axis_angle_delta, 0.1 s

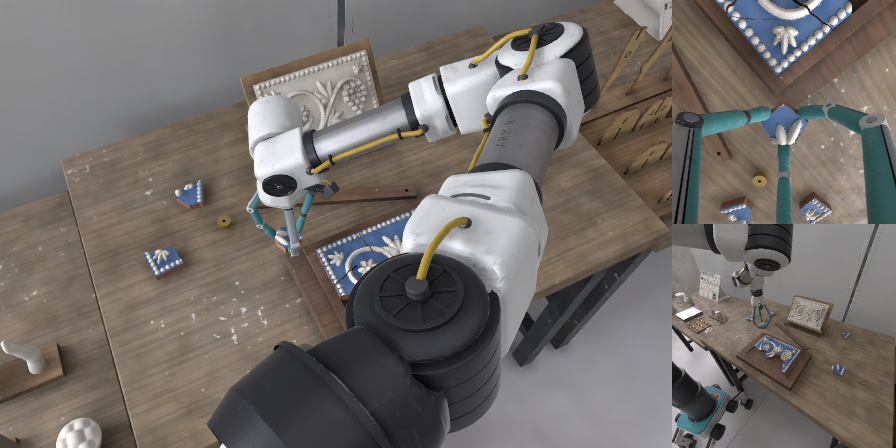R 424 -368 90, 1 0 -100, -7 100 0, 36, tips 0 -23 198, 21 13 199, -22 13 199. Base. Camera -50 -49 997, 40 -37 -84, -68 -74 0

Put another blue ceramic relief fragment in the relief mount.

position: -5.3 -3.6 0.0; rotation: 0.01 0.05 1.00 8.5; gripper: 2.2; thumb: -0.1 1.4 -0.3; index: -2.0 -1.0 -0.6; middle: 2.2 -1.3 -0.8
base: 0.0 0.0 0.0
